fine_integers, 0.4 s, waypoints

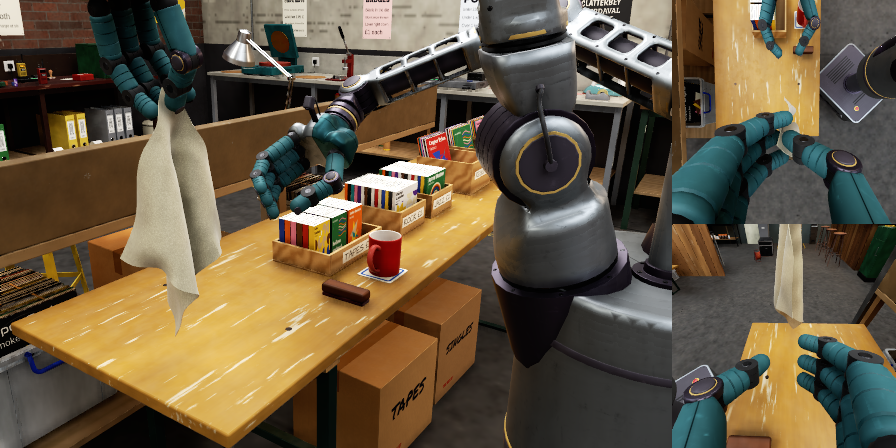R 455 487 241, -63 59 -51, 69 73 0, 46, tips 0 -39 232, 37 35 235, 0 36 235, -37 35 234. L 279 684 471, 19 -18 -97, -71 -71 -1, 0, tips 0 11 231, 37 2 232, 0 -16 237, -37 -3 232. Camera -665 613 580, 92 -19 -33, -20 -98 1
45547,48673,24073,-7908,-19873,-4436,4604,0,-3873,23163,3685,3541,23461,0,3561,23460,-3685,3550,23438,27877,68406,47133,27936,-11633,3681,0,0,1066,23053,3685,156,23194,0,-1589,23744,-3685,-333,23191

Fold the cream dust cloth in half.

41762,53190,22832,-5953,-17399,-4473,4566,0,-3886,23158,3685,3543,23454,0,3565,23453,-3685,3556,23431,27978,68456,47091,27922,-11629,3676,0,0,59,22584,3685,190,23176,0,-134,23201,-3685,-274,23164
